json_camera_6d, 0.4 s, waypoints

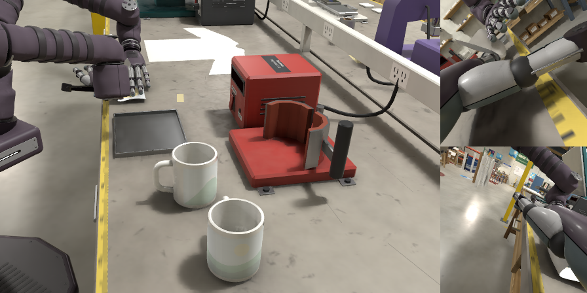R -350 -109 1159, -37 55 75, -15 -83 54, 32, tips 61 118 82, 27 160 110, 4 170 117, -18 161 111, -42 137 96. L -278 -148 1318, 6 98 18, -20 -17 97, 114, tips 139 3 33, 27 -161 109, 5 -172 115, -18 -161 112, -41 -136 96. Camera 1366, 3 -86 -50
{"right": {"position": [-0.350, -0.109, 1.159], "rotation": [-0.919, -0.087, -0.385, -0.147, -0.830, 0.539], "gripper": 0.032, "thumb": [0.061, 0.118, 0.082], "index": [0.027, 0.160, 0.110], "middle": [0.004, 0.170, 0.117], "ring": [-0.018, 0.161, 0.111], "little": [-0.042, 0.137, 0.096]}, "left": {"position": [-0.278, -0.148, 1.318], "rotation": [-0.979, 0.090, -0.182, -0.195, -0.167, 0.967], "gripper": 0.114, "thumb": [0.139, 0.003, 0.033], "index": [0.027, -0.161, 0.109], "middle": [0.005, -0.172, 0.115], "ring": [-0.018, -0.161, 0.112], "little": [-0.041, -0.136, 0.096]}}

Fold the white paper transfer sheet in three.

{"right": {"position": [-0.340, -0.107, 1.167], "rotation": [-0.902, -0.138, -0.409, -0.123, -0.826, 0.550], "gripper": 0.032, "thumb": [0.061, 0.118, 0.083], "index": [0.027, 0.160, 0.110], "middle": [0.004, 0.171, 0.116], "ring": [-0.018, 0.161, 0.111], "little": [-0.041, 0.136, 0.096]}, "left": {"position": [-0.278, -0.146, 1.319], "rotation": [-0.980, 0.086, -0.180, -0.194, -0.184, 0.964], "gripper": 0.114, "thumb": [0.139, 0.003, 0.033], "index": [0.027, -0.160, 0.110], "middle": [0.005, -0.171, 0.116], "ring": [-0.018, -0.161, 0.111], "little": [-0.041, -0.137, 0.095]}}
